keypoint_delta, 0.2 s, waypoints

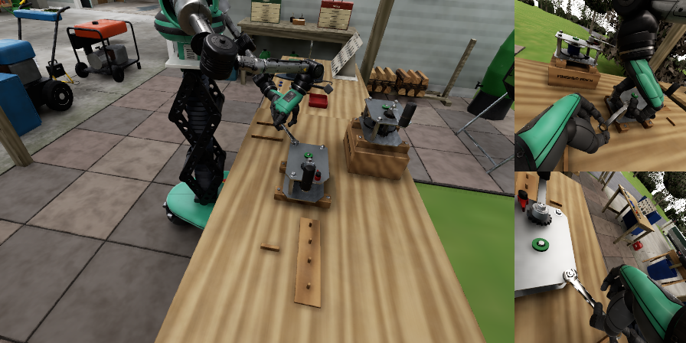R 127 463 844, 2 99 10, -81 7 -58, 13, tips 17 28 107, 17 67 107, 6 44 74, -10 41 66, -21 39 59. L 112 467 923, -14 56 -82, -98 0 17, 7, tips 16 -31 124, 16 -62 125, 7 -45 63, -11 -43 56, -22 -41 51. Base. Camera 1447, 3 62 78, 100 -5 0

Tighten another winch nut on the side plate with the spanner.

R493500502504501498498501491t500500500i500500500m500500499r500500499l500500500 L512500502500501502485501503t501483494i502514495r500500500l501501501 B500500500
